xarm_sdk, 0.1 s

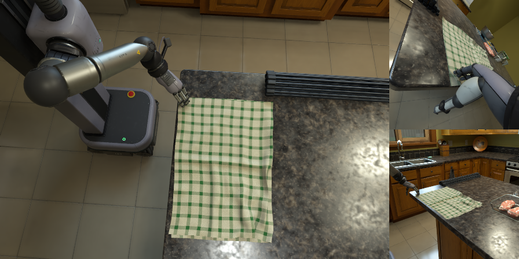R 428 -162 930, 4 4 -100, 76 -65 1, 81, tips 13 -9 103, 18 87 105, 3 88 105, -10 88 102. Camera 519 -581 1767, -2 32 -95, 100 7 0
arm.set_servo_cartesian([428.0, -162.4, 930.2, 179.6, -3.1, 49.8])
arm.set_gripper_position(850)
arm.move_thumb(12.6, -8.7, 103.4)
arm.move_index(18.0, 86.8, 105.0)
arm.move_middle(3.2, 87.8, 105.0)
arm.move_ring(-10.4, 87.9, 102.1)

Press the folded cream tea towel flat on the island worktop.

arm.set_servo_cartesian([418.6, -154.1, 929.6, 179.6, -3.1, 49.8])
arm.move_thumb(12.4, -8.7, 103.4)
arm.move_index(18.0, 87.6, 105.1)
arm.move_middle(3.3, 87.3, 105.1)
arm.move_ring(-10.4, 87.6, 102.2)
